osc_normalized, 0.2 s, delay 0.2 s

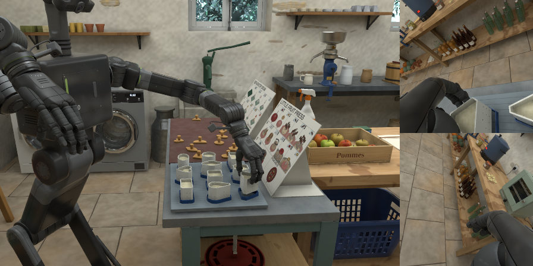R 371 -361 362, 0 0 -100, 100 0 0, 96, tips 15 -12 123, 21 106 124, 4 106 125, -13 107 122, -28 104 102. L 584 194 89, 1 1 -100, -88 47 0, 50, tips 15 -13 124, 24 -79 126, 7 -79 126, -10 -42 56, -22 -42 51. Base. Camera 902 -796 587, -43 85 -32, 89 45 0

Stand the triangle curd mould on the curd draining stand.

[0.000, 0.000, 0.000, 0.000, 0.000, 0.000, -1.00, 0.000, 0.000, 0.000, 0.000, 0.000, 0.000, 0.000, 0.000, 0.000, 0.000, 0.000, 0.000, 0.000, 0.000, 0.000, -0.003, 0.007, -0.022, 0.000, 0.000, 0.000, 0.26, 0.000, 0.000, 0.000, 0.000, 0.000, 0.000, 0.000, 0.000, 0.000, 0.000, 0.000, 0.000, 0.000, 0.000, 0.000, 0.000, 0.000, 0.000]
